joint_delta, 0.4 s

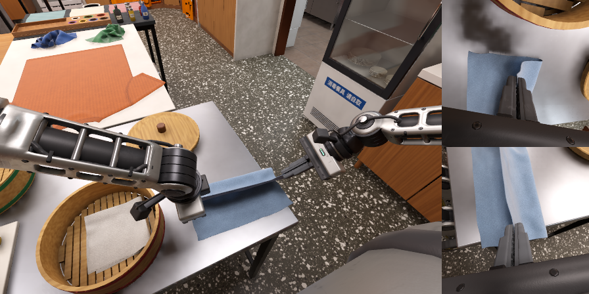R joints 78 90 -117 107 -46 35 -114, 335 -324 860, 25 63 -74, 96 -7 26, 2. L joints 95 -2 -122 103 69 -56 19, 360 -67 862, 25 -11 -96, 96 -7 26, 2. Torso joints 451. Base. Head -24 48. Camera 112 -32 1323, 61 -27 -74, -41 -91 0

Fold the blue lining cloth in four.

R460512463515590417339498 L468470465534379468620498 B500500500
